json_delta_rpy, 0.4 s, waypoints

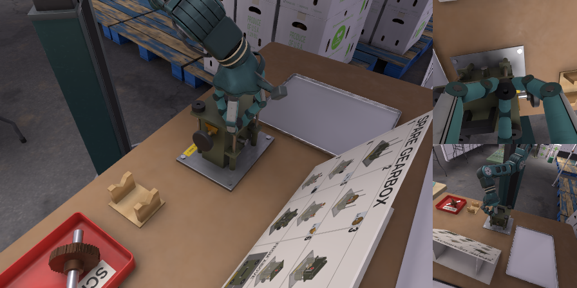R 257 -430 160, 0 0 -100, -100 -7 0, 19, tips 0 -18 151, 16 9 151, -15 9 150. Base. Camera 120 -893 571, 14 69 -70, 98 -19 1

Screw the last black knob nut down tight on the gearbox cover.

{"arm": {"position": {"x": -0.4, "y": -1.0, "z": 0.1}, "rotation": {"roll": -0.1, "pitch": 0.0, "yaw": -0.3}, "grip": 0.17, "thumb": {"thumb_x": 0.0, "thumb_y": -2.9, "thumb_z": 0.0}, "index": {"index_x": 1.7, "index_y": 0.9, "index_z": 0.4}, "middle": {"middle_x": -2.5, "middle_y": 1.8, "middle_z": 0.4}}}
